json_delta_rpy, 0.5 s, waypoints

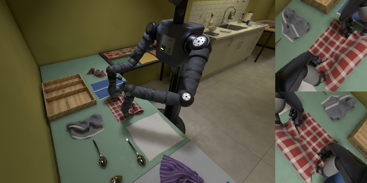R 476 -98 38, -56 1 -83, 80 25 -54, 26, tips 15 26 124, 21 67 125, 4 67 125, -12 68 121, -28 70 109. L 479 95 37, -56 0 -83, -80 26 54, 26, tips 15 -26 124, 21 -68 126, 4 -67 125, -12 -68 121, -28 -69 109. Base. Camera 820 684 732, -44 -66 -61, -84 54 2

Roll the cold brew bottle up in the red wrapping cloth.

{"right": {"position": {"x": 27.8, "y": -0.2, "z": 12.3}, "rotation": {"roll": -0.4, "pitch": -3.7, "yaw": 0.1}, "thumb": {"thumb_x": 0.3, "thumb_y": 0.1, "thumb_z": -0.4}, "index": {"index_x": 0.2, "index_y": -0.1, "index_z": 0.0}, "middle": {"middle_x": -0.1, "middle_y": 0.8, "middle_z": -0.7}, "ring": {"ring_x": 0.3, "ring_y": 0.1, "ring_z": 0.0}, "little": {"little_x": 0.1, "little_y": 0.1, "little_z": 0.0}}, "left": {"position": {"x": 29.3, "y": 1.3, "z": 13.0}, "rotation": {"roll": -0.6, "pitch": -3.7, "yaw": -0.8}, "grip": 0.28, "thumb": {"thumb_x": 0.1, "thumb_y": -0.1, "thumb_z": 0.0}, "index": {"index_x": 0.0, "index_y": 0.2, "index_z": 0.0}, "middle": {"middle_x": 0.0, "middle_y": -0.1, "middle_z": 0.0}, "ring": {"ring_x": -0.4, "ring_y": 0.6, "ring_z": 0.7}, "little": {"little_x": 0.1, "little_y": -0.1, "little_z": 0.0}}}
